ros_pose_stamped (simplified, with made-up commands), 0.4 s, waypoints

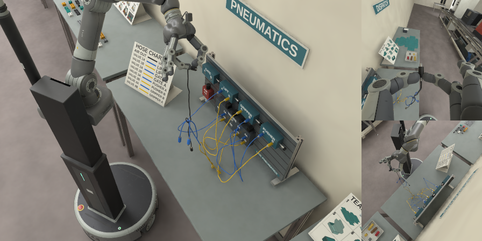R 41 -595 799, -54 -64 -54, -81 57 14, 5, tips 0 -16 159, 30 95 177, 0 12 162, -30 94 177. Base. Camera -719 -960 1515, 57 31 -76, 46 -89 -2
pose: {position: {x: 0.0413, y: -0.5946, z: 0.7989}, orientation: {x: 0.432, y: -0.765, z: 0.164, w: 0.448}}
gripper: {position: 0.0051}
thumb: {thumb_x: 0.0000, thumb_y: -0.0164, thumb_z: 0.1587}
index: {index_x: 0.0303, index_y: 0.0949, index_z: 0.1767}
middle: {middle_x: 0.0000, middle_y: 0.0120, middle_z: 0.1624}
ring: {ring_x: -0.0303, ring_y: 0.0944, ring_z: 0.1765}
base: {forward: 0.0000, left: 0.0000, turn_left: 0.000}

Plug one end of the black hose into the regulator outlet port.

pose: {position: {x: 0.0045, y: -0.6726, z: 0.7987}, orientation: {x: 0.423, y: -0.738, z: 0.191, w: 0.490}}
gripper: {position: 0.0000}
thumb: {thumb_x: 0.0000, thumb_y: 0.0063, thumb_z: 0.1411}
middle: {middle_x: 0.0000, middle_y: -0.0222, middle_z: 0.1359}
